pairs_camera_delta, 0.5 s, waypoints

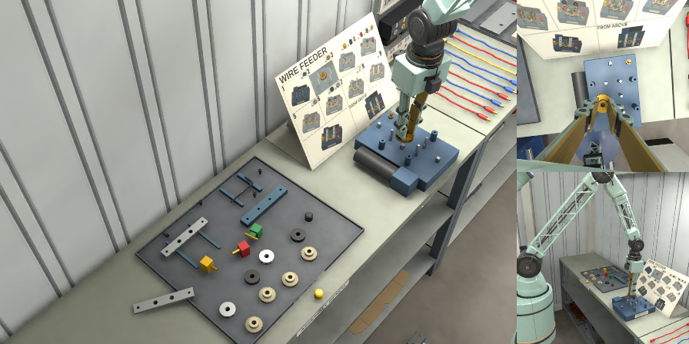R 409 -123 1648, 1 67 75, 86 -38 33, 23. Base. Camera 2099, -3 -65 -76

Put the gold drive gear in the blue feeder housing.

position x=+34 y=-22 z=+39 rotation rx=+1.0 ry=+2.3 rz=+1.1 grip=-23 | base forward=+0 left=+0 turn_left=+0.0
